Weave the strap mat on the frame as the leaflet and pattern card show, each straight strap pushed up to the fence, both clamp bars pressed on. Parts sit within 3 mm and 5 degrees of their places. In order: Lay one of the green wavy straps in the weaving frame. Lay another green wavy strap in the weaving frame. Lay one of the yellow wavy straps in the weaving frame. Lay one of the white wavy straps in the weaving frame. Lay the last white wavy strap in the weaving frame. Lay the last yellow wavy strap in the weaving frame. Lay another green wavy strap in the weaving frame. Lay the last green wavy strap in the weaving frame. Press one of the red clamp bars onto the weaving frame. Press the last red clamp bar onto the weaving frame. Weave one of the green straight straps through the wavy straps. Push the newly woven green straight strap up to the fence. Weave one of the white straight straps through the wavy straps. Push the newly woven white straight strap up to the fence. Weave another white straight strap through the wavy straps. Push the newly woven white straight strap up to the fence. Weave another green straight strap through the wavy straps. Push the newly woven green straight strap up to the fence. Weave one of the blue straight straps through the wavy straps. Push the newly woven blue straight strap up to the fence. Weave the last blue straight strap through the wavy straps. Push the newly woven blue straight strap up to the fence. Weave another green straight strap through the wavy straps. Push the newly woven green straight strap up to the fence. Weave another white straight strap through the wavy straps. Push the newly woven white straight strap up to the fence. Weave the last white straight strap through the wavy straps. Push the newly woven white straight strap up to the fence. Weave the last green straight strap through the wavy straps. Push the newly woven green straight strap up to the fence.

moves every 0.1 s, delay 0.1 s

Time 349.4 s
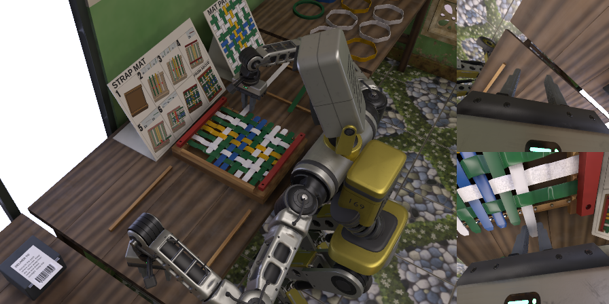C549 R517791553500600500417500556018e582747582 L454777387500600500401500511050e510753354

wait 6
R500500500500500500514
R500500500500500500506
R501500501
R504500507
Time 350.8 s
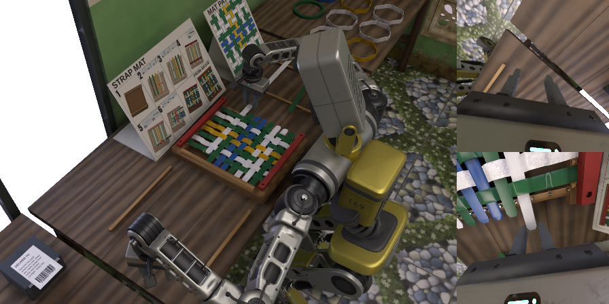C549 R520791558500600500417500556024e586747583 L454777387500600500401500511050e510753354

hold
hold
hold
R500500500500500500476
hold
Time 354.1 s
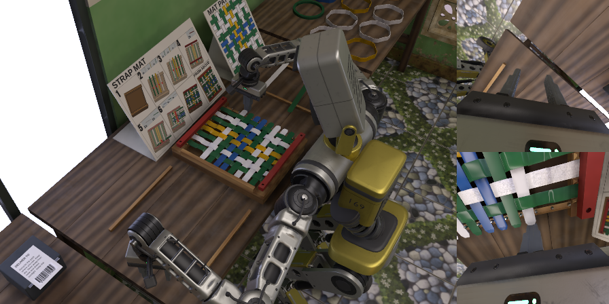C549 R516791552500600500417500555000e581747582 L454777387500600500401500511050e510753354

R499500499
R498500498
R498499498
R500500500
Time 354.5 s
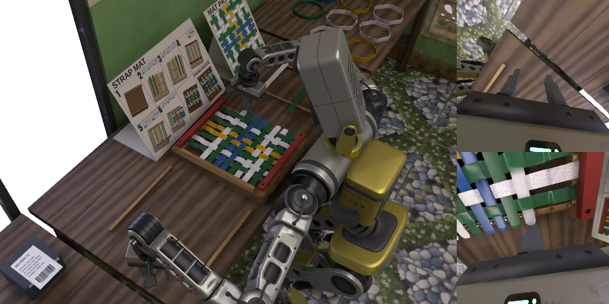C549 R516791552500600500417500556000e581747582 L454777387500600500401500511050e510753354

hold
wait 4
R505498506
R510497514500500500525
R515498523
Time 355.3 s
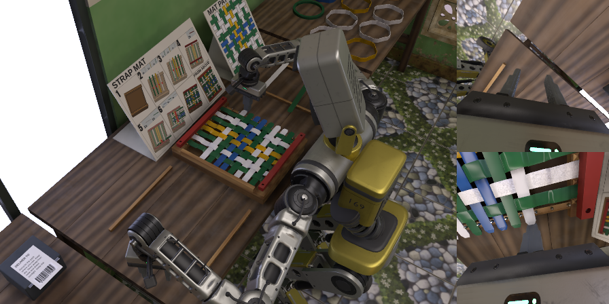C549 R517791553500600500417500556000e582747582 L454777387500600500401500511050e510753354

R518500530
R521501537
R523501542
R525500544
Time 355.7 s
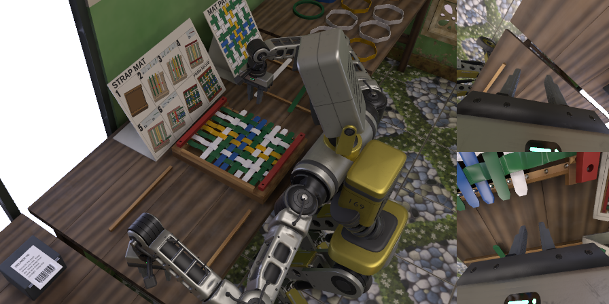C549 R524791566500600500417500556025e593748585 L454777387500600500401500511050e510753354

R526500544
R526499544
R525499543
R524501543
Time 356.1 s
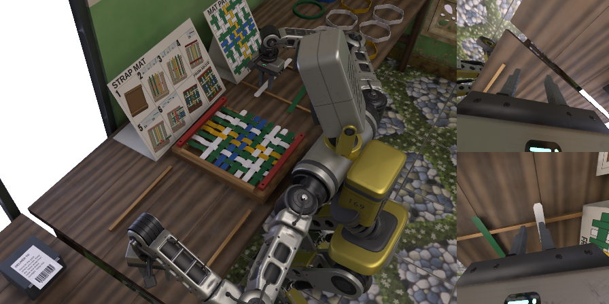C549 R535790585499600500417500556025e606749586 L454777387500600500401500511050e510753354

R523502544
R523502545
R524501544
R525501544
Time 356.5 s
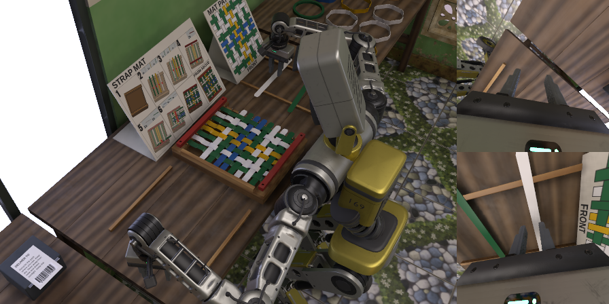C549 R545791604500600499417500555025e614749586 L454777387500600500401500511050e510753354

R525500543501501500500e505496499
R522501538e502496500
R517503531e498498501
R511508522
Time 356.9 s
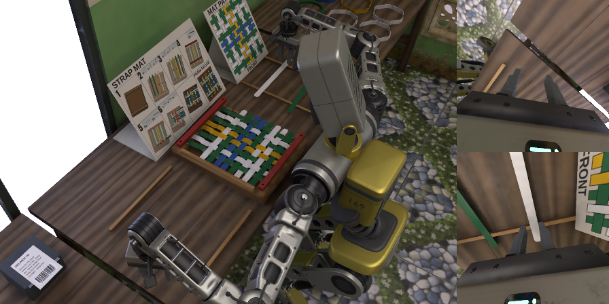C549 R555791621500600500417500556025e617748585 L454777387500600500401500511050e510753354

R507511514
R504508506
hold
R500500500
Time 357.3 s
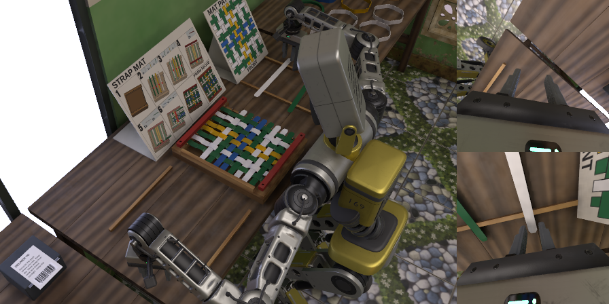C549 R559795629500600500417500556025e617749585 L454777387500600500401500511050e510753354

hold
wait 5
R501501499
R501503498
R501504498
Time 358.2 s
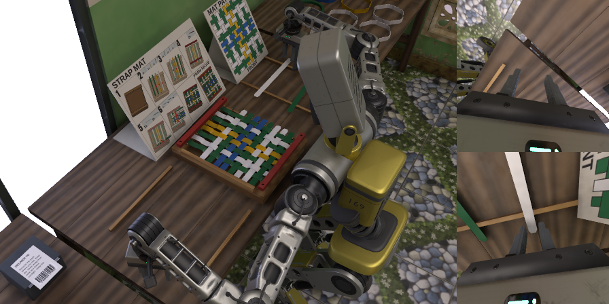C549 R559795629500600500417499556025e617749585 L454777387500600500401500511050e510753354

R500505498
R500506499
R500506500
R500505500
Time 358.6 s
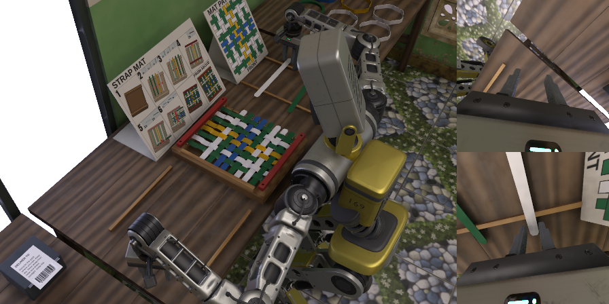C549 R560797628500600500417500556025e618750585 L454777387500600500401500511050e510753354

R500503500
hold
hold
R500500500499500500489
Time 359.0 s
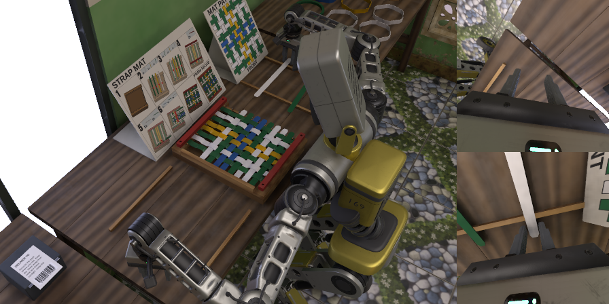C549 R560799628500600500417500556025e618750585 L454777387500600500401500511050e510753354

hold
R500500500
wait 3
R500493500
R499486500
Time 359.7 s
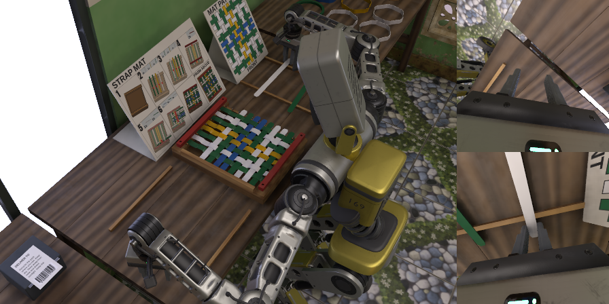C549 R560799628500600499417500556018e617750585 L454777387500600500401500511050e510753354

R495482495
R491483487
R486486478
R482491472
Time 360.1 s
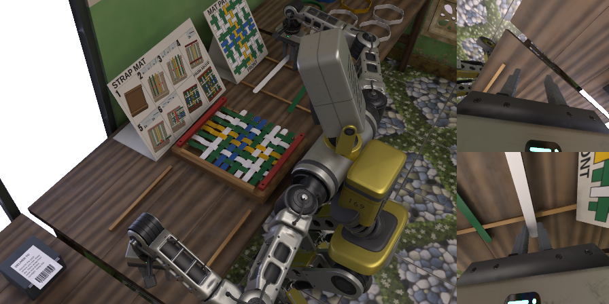C549 R558792626500600500417500556018e617748585 L454777387500600500401500511050e510753354

R478495469500500500500
R478497468
R480500471
R483502476
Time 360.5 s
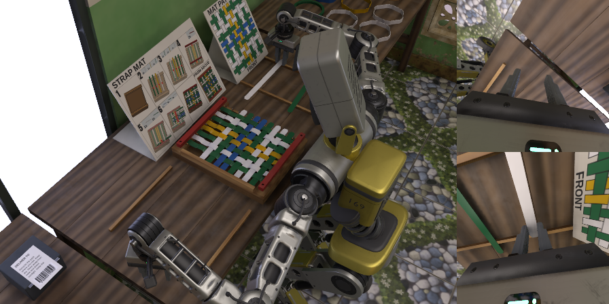C549 R549789613500600500417500556018e615748586 L454777387500600500401500511050e510753354

R487502482
R491500487
R495500493
R499500497
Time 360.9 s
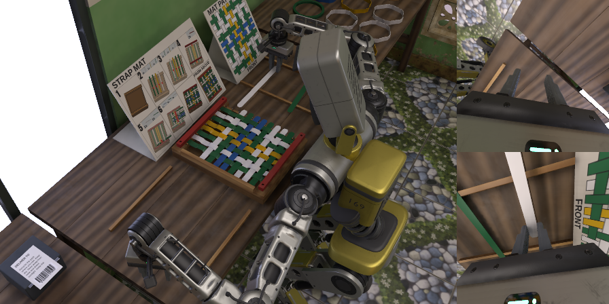C549 R543789604500600500417500556018e612749586 L454777387500600500401500511050e510753354

hold
hold
hold
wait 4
R497500497
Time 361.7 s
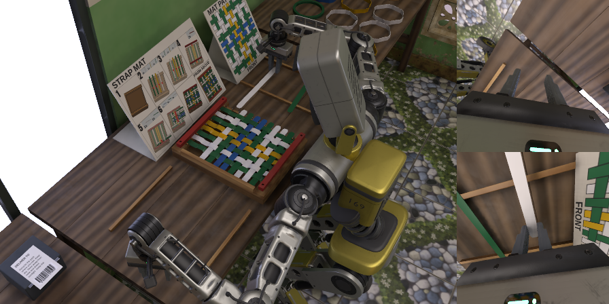C549 R543790604500600500417500556018e612749586 L454777387500600500401500511050e510753354

R495501494
R495501493
R496501494500499500500
R497501495
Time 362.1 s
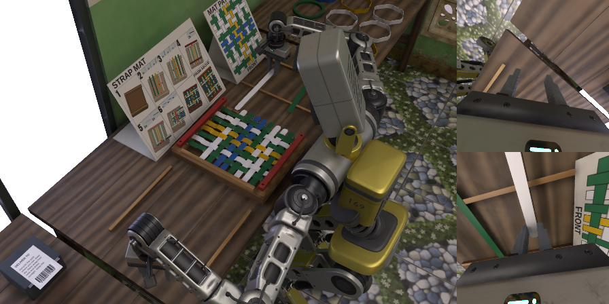C549 R541790601500600500417500556018e611749586 L454777387500600500401500511050e510753354

R497501497
hold
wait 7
R500500499
R499501497
